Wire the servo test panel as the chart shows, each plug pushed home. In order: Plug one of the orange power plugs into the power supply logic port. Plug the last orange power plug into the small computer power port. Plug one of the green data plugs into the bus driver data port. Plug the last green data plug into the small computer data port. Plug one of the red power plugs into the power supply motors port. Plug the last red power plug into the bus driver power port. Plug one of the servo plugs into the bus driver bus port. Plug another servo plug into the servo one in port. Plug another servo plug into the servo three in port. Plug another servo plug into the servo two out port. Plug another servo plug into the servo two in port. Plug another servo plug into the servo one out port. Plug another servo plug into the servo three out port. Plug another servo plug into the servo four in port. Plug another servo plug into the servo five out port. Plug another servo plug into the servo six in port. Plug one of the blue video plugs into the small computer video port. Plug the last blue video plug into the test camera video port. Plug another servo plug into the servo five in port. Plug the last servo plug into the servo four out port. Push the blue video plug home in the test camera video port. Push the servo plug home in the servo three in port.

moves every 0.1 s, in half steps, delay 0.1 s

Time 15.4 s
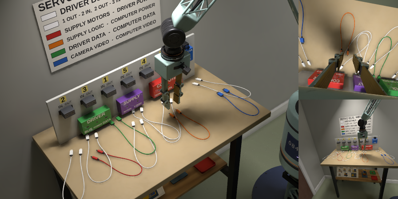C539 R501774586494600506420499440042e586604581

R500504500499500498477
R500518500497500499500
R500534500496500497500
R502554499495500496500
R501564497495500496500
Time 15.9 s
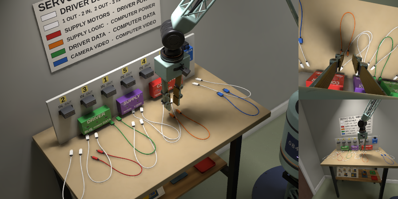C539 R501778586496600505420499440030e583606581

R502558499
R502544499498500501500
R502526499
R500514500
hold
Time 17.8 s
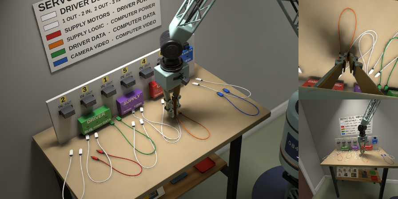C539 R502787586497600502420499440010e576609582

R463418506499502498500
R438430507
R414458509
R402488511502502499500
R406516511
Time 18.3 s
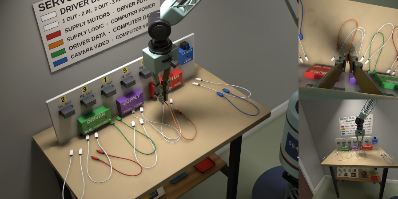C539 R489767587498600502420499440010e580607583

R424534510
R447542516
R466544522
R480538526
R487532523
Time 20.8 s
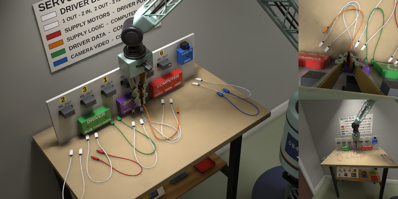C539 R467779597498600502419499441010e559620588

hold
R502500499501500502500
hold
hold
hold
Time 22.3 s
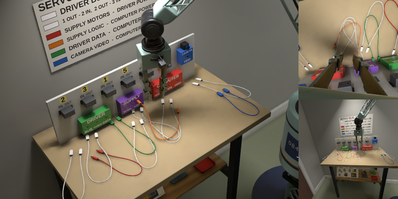C539 R487767592496600505404498474042e578608584

R579504504503536496500
R569512502503532496500
R556518500501524497500
R538530503500514496500
R522534502500506496500
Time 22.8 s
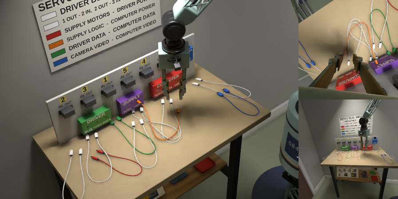C539 R506770592498600507400498502042e590602583

R507524501
R504508500501502497500
hold
hold
R500516500497500499477
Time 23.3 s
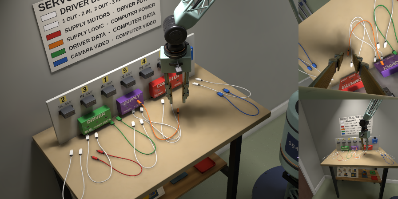C539 R508775592500600508400499504042e587604583

R499536498496500500500
R498554496494502501500
R498558492494502501500
R498554496
R499542498
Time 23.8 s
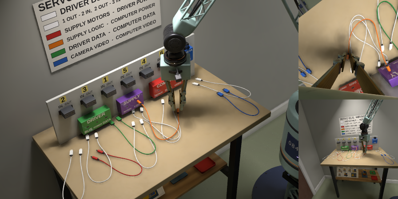C539 R507786591500600504400500505019e579607585

R501526502
R498514501
hold
hold
R500502500500500500481
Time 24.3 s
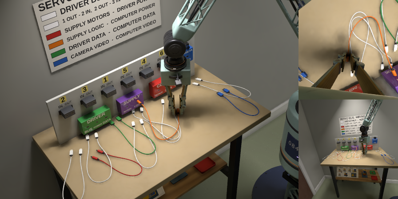C539 R507791591500600503400500505019e574610585

hold
hold
hold
hold
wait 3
R502476499
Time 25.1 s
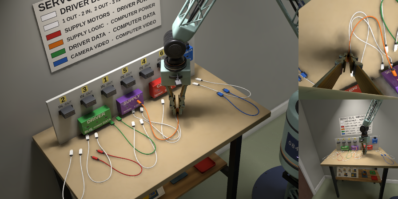C539 R507792591500600503400500505010e574610585

R501452497500498500500
R500442500500486500500
R494450505500474500500
R491448509499466498500
R492444511499464498500
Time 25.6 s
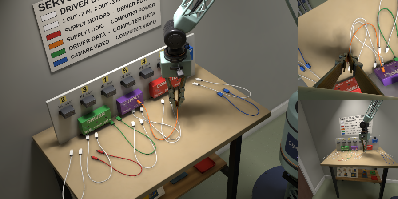C539 R507779592499600503400499492010e583606585

R491448514501464497500
R490456516502464499500
R478470527500464500500
R470484538500464500500
R466508543500466500500
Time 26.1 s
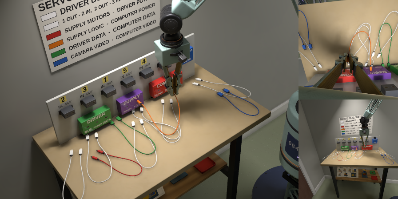C539 R503767597498600502409499458010e590602587

R470526543502470499500
R472542537503480501500
R477546530
R479540525502498504500
R483528520
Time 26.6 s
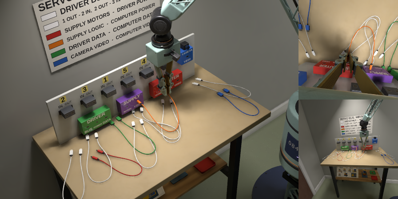C539 R495776607499600501419500442010e579608593

R492514511
hold
hold
hold
R498500505
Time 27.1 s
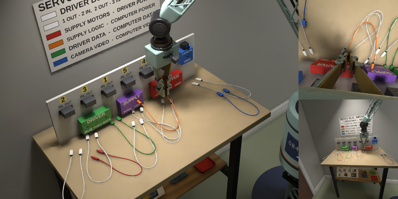C539 R493779610498600502419499441010e576610594

R496502509
R494502510
R492502511
R490500514
R488502515
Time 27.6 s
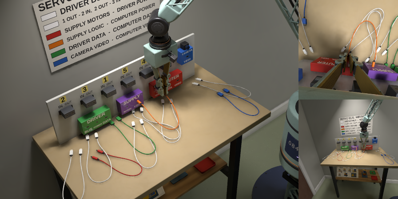C539 R492779612498600502419499442010e575611595

R488502515
R488502515
hold
R491502509
R491502509
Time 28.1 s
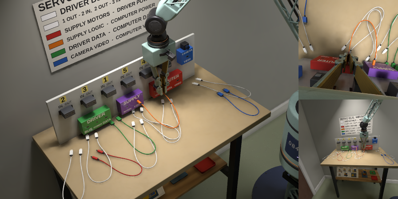C539 R491779613499600501419500441010e573612597

hold
hold
R496502505
R500502500504500503514
R502500499504500503507
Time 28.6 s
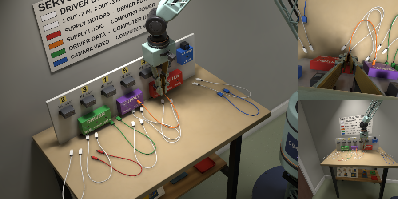C539 R491779613498600501419499442010e574612597

R500500500
hold
hold
hold
hold
R506476490
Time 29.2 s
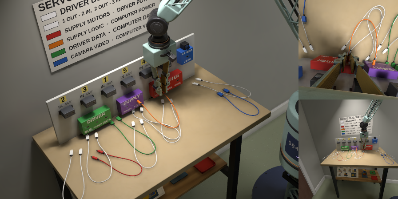C539 R491779613498600503419500442017e574611596

R513452477
R523440450
R525452426499500498500
R519472407
R510492398496500497483
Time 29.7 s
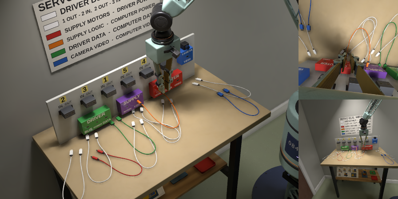C539 R495768603497600503419499442017e584605590

R507502393
R512500392
R509498387496500497500
R505504389494500497500
R506532402
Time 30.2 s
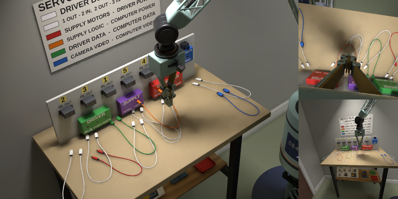C539 R498767575498600503419500442000e587604577

R507562422
R505590454
R508598480
R506586495
R511562492
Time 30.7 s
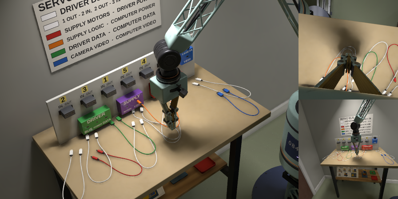C539 R499784558500600502419501442000e575610568

R535528473
R563508452
R581498447
R586500453
R592498461
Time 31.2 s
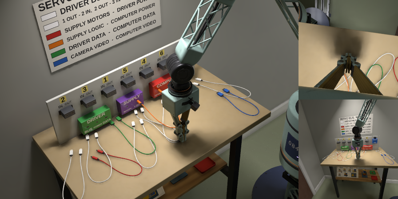C539 R511792549499600501419499442000e577610563

R597498465
R596502468
R596502468
R596502468
R592502468
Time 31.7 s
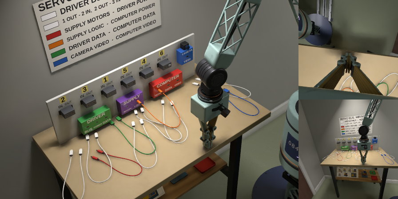C539 R534792540497600501419498442000e591604557

R573506476
R556510482
R547514487
R544514486
R543512487
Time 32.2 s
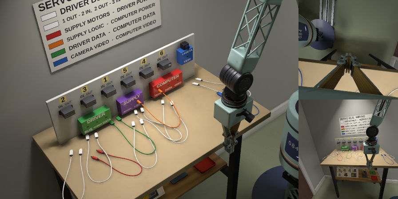C539 R555794533498600501419498442000e599601553

R541510488
R526506493
hold
hold
hold
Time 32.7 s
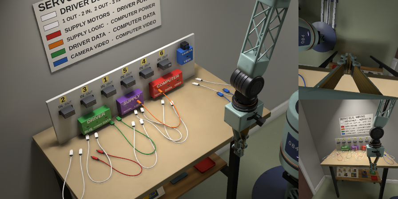C539 R563796530498600501419499442000e601601550

R496478500
R491456500
R491434505
R482432509
R455454521
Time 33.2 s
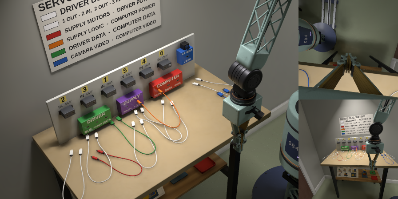C539 R562788531499600500419499442000e608597555

R422484532
R405502538
R407502542
R409502541
R409500538
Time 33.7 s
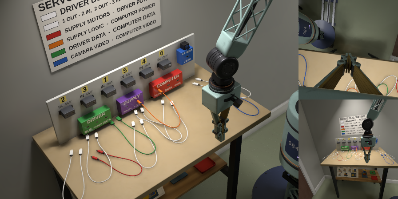C539 R543782539501600499419500442000e603598562

R408498539
R405500543
R405498543
R407500542
R413518541
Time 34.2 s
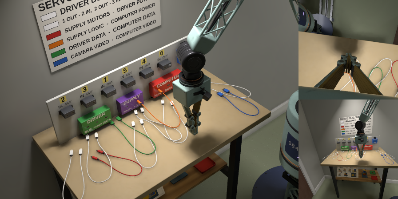C539 R518781550501600499419500442000e588604566

R423538538
R449552524
R478550509
R496534500
R504518498
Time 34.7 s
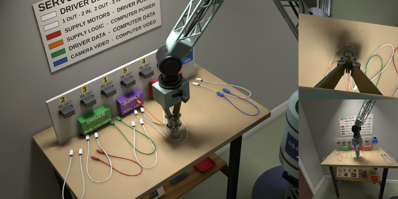C539 R502789558501600499419501442000e572612568

R512506489
R524504476
R542502460
R559502449
R572500449
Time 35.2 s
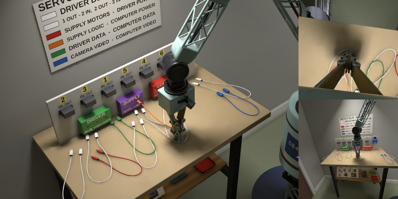C539 R507793552499600500419499442000e574612565

R578500455
R583500464
R585498469
R584502470
R583504468
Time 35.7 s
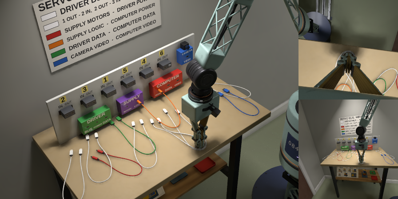C539 R528793541498600501419499442000e586606558

R584504470
R583504473
R569508477
R552512482
R544512484
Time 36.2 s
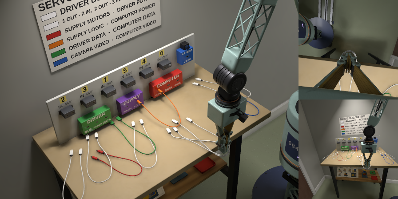C539 R550794533497600501419498442000e597602553

R544512486
R546512485
R542510485
R526504489
hold
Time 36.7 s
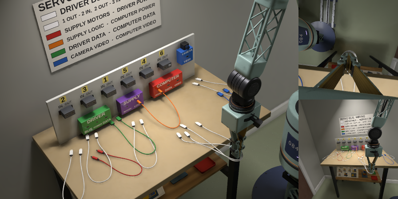C539 R562797529498600501419499442000e599602548

hold
hold
R496476502
R491448505
R485424506
